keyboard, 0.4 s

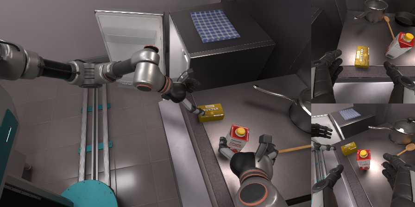R 227 533 228, 25 59 77, 95 0 -30, 97, tips 0 -59 145, 23 56 147, 0 56 147, -23 56 147. L 125 582 443, 76 64 9, 12 0 -99, 103, tips 0 61 145, 23 -59 147, 0 -59 147, -23 -59 147. Base. Camera 1575, -4 80 59, 100 5 0

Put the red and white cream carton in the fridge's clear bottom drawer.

R> d6 f18 w13 x10 thumb 0 6 0 index 0 -4 0 middle 0 -4 0 ring 0 -4 0 L> d13 f19 x13 thumb 0 -8 0 index 0 5 0 middle 0 5 0 ring 0 5 0
